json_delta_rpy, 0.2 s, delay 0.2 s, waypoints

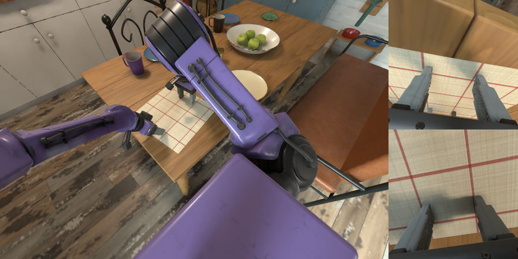R 520 -400 773, 0 0 -100, 98 17 0, 60. L 482 -185 778, 9 -50 -86, 99 17 0, 60. Camera 98 -46 1335, 40 -38 -84, -69 -72 0

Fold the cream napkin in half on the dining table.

{"right": {"position": {"x": 4.2, "y": -22.6, "z": -2.2}, "rotation": {"roll": 0.0, "pitch": -0.3, "yaw": 0.1}}, "left": {"position": {"x": 4.1, "y": -22.6, "z": -2.1}, "rotation": {"roll": 0.3, "pitch": 0.0, "yaw": 0.0}}}
